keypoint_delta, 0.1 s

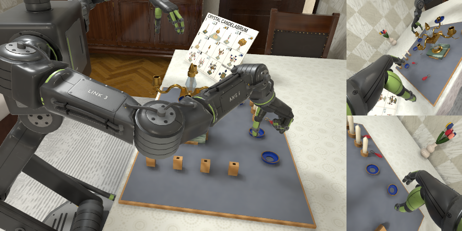R 291 477 660, -1 100 0, 95 1 31, 71, tips 15 4 124, 23 90 125, 6 89 125, -10 40 66, -21 39 59. L -15 318 1132, 14 98 -10, -79 17 58, 96, tips 15 12 123, 24 -106 124, 6 -106 126, -10 -40 66, -22 -39 60. Base. Camera 616, 1 54 84, 100 -1 0

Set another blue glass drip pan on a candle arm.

R518533506506501502498500497t500500500i500500500m500500500r500500500l500500499 L500500500500500500500500500t500500500i500500500m500500500l500500500 B500500500
